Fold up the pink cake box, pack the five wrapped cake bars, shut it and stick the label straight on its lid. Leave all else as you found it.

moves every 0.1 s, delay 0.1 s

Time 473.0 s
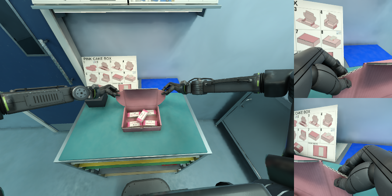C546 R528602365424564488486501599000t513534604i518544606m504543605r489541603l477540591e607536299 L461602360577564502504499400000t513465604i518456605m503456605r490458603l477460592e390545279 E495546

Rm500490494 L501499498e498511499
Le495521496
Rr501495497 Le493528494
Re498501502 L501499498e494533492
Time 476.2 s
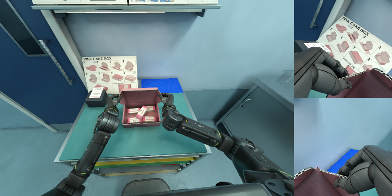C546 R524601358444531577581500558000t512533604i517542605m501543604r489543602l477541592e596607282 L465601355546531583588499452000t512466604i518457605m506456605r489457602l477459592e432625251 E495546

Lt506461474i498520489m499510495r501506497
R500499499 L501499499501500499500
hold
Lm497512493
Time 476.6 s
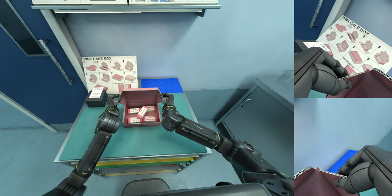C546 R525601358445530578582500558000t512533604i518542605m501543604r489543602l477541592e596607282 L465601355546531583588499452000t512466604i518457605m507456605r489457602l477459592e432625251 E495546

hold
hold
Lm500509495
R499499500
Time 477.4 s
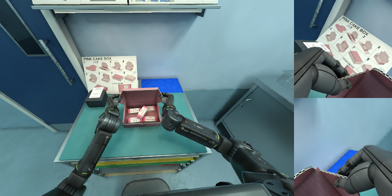C546 R524601359445530578582500558000t512533604i518542605m501543604r489543602l477541592e595607282 L465601355546530583588499452000t512466604i518457605m505456605r489457602l477459592e432625251 E495546

hold
hold
R494499497501501501500t507537476i498482490m503491495r502495498l501499500e485515492 L505499497501498499500t506463476i498519490r501505498
R490499495500503501500t506533480i498484492m503493496r502496498e470528484 L510499496501496499500t505467481i498516492m498509496
R487499494500504501500t505530484i498486493m501493497e465530483 L514499496t504470483i498515492m498508496r501504498l502501499
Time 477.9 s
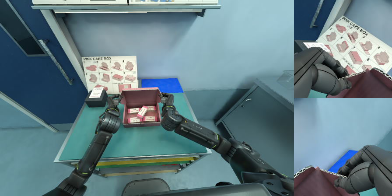C546 R523601358446530578582500557000t513534604i518544606m505544605r490543602l478540591e592610280 L466600354544530584589500454000t512466604i518456605m505456605r489457602l477459592e433626251 E495546

R486499495t504527486r500497499l499500500e468524487 L516499497t504472485i498515493m499507497r501504499
R484499497t503525487i497485493r500498499e474517492 L517499498t503475487i498515493m500505498r501503499l501499500
R483499498t502523489i496484493e477513495 L517499500t502477488i497515493l499499500
Rt501521490m501492496 L515500501t502479490i497516493m501509496l498498501
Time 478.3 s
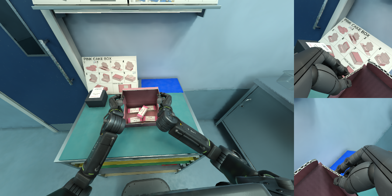C546 R521601358449531581585500553000t515535604i523547607m503546606r489543602l477540591e585616277 L468600354541530586590500457000t513464604i517451607m503452606r490456603l479459591e437627251 E495546

R488500498i493483493
Rt500519491 Lt501481491i496518493r500504498
R491500499r501497499 Ll500501500
Rt500518492 Lm500512495
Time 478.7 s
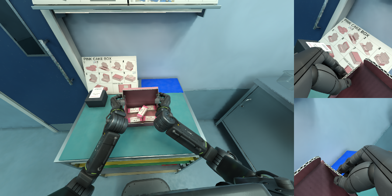C546 R520601357450530581585500552001t515536603i519550607m502549607r489544602l477540591e582618276 L469600354540530586591500458001t514463603i515449607m504449607r489455603l477458592e439627252 E495546

Lt501482492r501504498
hold
hold
Lr501503499l500501500
R492504500502495502500e499503495 L508504500501503498500e498500500
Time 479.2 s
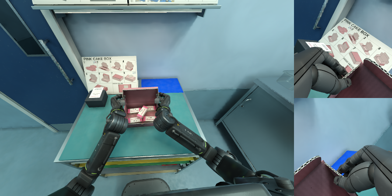C546 R520601358450530581585500552001t515536603i519551607m502549607r490545602l477540591e581618276 L470600354540530586591500458002t514463603i516448607m502449607r489454602l477459592e439627252 E495546

R492513502504494502500e498507486 L508513502504501498500e497500496
R492518500506494502500e496511477 L508518499505501499500
R493518493506494501500e494514471 L509518493505502499500
R493516487505495501500e495513470 L509516487505503499500
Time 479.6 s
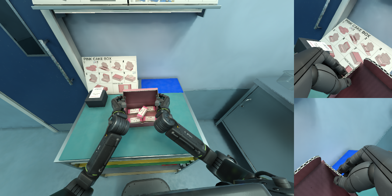C546 R520604358448526582584498554001t516536603i519551608m503550607r490545602l477540591e580621271 L470604354539526588591502460002t514462603i516448607m502448607r490454602l477460592e438627249 E495546

R493518484504496501500 L509517485504503499500
R493519486503497501500 L509518487503503499500
R493520487503497501500 L509520488503503499500
R493519490 L508518491
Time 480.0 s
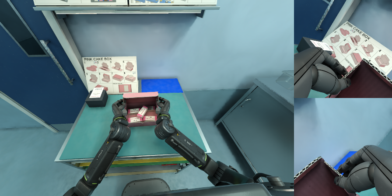C545 R520608354448521583584495554002t515537603i519551608m503550607r490546603l477540591e580624264 L470608350538521590591505460002t514462603i517447607m502448608r490453603l477460592e438628243 E495546

R493515494500496501500 L508514495
hold
hold
L506505503
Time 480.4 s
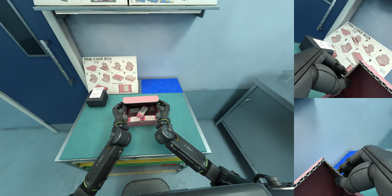C545 R520610352447519583584494554002t514537603i519552608m503551608r490546603l477540591e581624261 L471610348538519590592506460002t513462603i517447607m502447608r490453603l477460592e438629240 E495546

hold
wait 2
R492501504497497500500t501514494i497480493m501488495r500496498 L506501504498502499500t501486494i500520494m502513495
R491498506496498500500t501513495i497481494 L506499504497500499500t501487495i500519494
R491498507t500512495i498482494 L506498504t501489495i500518494m502512495r500504498e502500510
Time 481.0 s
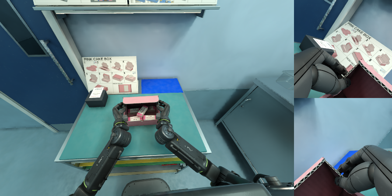C545 R520611352447519583584494554002t514537603i519552608m503551608r490546603l477540591e581624261 L471610348538520590592505460003t514462603i517446608m502447608r490453603l477460592e438629240 E495546

R492499504498499501500t500511495e489503501 L506499503498499499500i499518494m501512495e498499509
R493503500t500511496m500488496r500497499e490504493 L505503500t499489495r500502499
R494506495500498501500t500510496i499482494e492505487 L505506497500501499500t499490496
R495509493501497501500m500489496 L505509494501503500500i498517495
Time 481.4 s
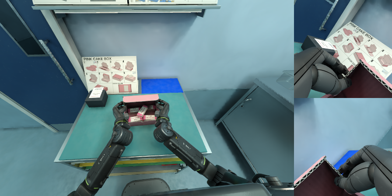C546 R519610353449521583585496553004t514536603i518553608m503551608r489545602l477540591e578625260 L471609348535521591593504463003t515463603i519447608m503448608r489454602l477460592e439628241 E495546

R496511493501496500500 L505511494502505500500m500511496
R496510494 L504509495
R496507497500496500500t501510496i499483495 L504507498t499490496
R495505499 Lm501510496r500501500
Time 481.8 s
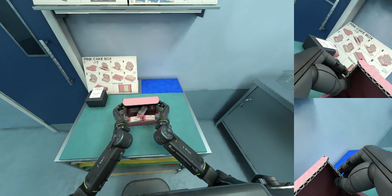C545 R519612351448519583584495554004t513535604i518553608m503551608r489545603l477540591e578626257 L471611346537519591592505462004t514464603i518447608m503448608r489454602l477460592e437628239 E495546

hold
hold
hold
R496506499499494500500 L504506500500506500500
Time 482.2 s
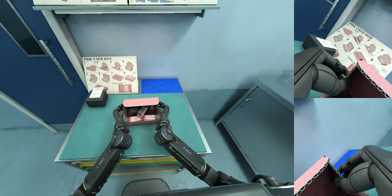C545 R519612351447519583584495554005t514535603i518553608m503551608r489544602l477540591e578626257 L471612346537519591592505461004t514464604i518447608m503448608r489454602l477460592e437628239 E495546

R496510497500490499500 L504510498500510501500
R497513496500486498500 L503513497499513502500
R499513495499484497500 L502513496498516503500
R499512496498483495500 L502513496497517505500t502489496i498516495r500502499
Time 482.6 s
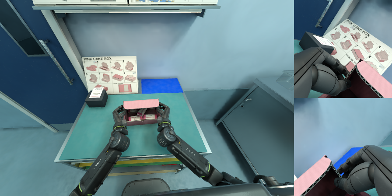C545 R520615350440519578578493562007t514533604i518554608m502552608r489543602l477540591e584624255 L471615344545519587588507453006t512466604i519446608m503448608r489455602l477460592e431627236 E495546

R499512497496483494500 L501513497496518506500
R499512498496484493500 L501513498495516506500
R499512498496486494500 L500512499495514505500
R499509498
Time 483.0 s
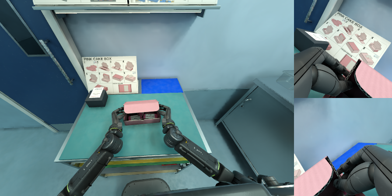C546 R521619349431525568568490573009t514531605i518554608m502551608r489543602l477540591e593619256 L470618343556526579579510440009t514468605i517445608m503447608r489456602l477460592e421623236 E495546

R498505498498493498500 L502505499
hold
Ri499482495m501491496
R496502499 Lt502484494m501509496
